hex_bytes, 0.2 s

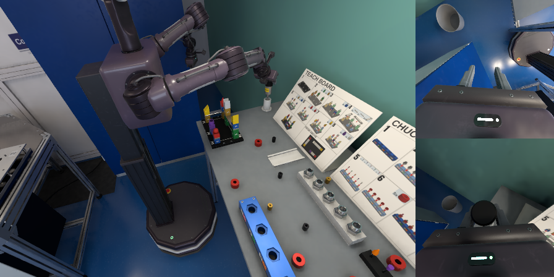R 296 531 1038, 43 71 55, 79 0 -62, 41. L -159 565 1327, -1 100 0, -22 0 -98, 46. Base. Camera 707, -7 66 75, 99 11 0

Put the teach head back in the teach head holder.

7D57FE832800800800FCF80080080080080080095E800800800
